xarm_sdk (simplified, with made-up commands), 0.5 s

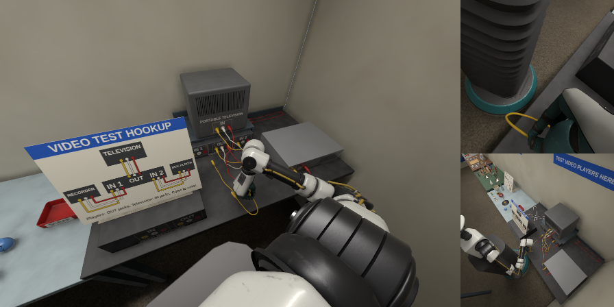R 253 -324 68, -26 -32 -91, 4 94 -34, 0, tips 14 39 123, 18 45 124, 7 45 62, -10 43 56, -22 42 51. Base. Head -38 45. Camera 66 -55 669, 54 -43 -73, -62 -79 1
arm.set_servo_cartesian([252.7, -324.2, 68.0, -159.7, -13.2, 172.5])
arm.set_gripper_position(0)
arm.move_thumb(13.6, 38.9, 123.4)
arm.move_index(17.6, 45.5, 123.7)
arm.move_middle(6.6, 45.2, 62.5)
arm.move_ring(-9.8, 43.4, 55.6)
arm.move_little(-21.9, 41.7, 50.6)
base.move(0.0, 0.0, 0.0)
head.move(-38.2, 45.2)

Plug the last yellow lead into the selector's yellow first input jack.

arm.set_servo_cartesian([247.0, -359.0, 39.0, -155.2, -13.7, 168.2])
arm.move_thumb(17.1, 53.1, 118.2)
arm.move_index(20.3, 32.6, 117.5)
arm.move_middle(6.6, 44.4, 63.1)
arm.move_ring(-9.9, 43.7, 55.5)
arm.move_little(-21.6, 41.7, 50.6)
base.move(0.0, 0.1, 0.0)
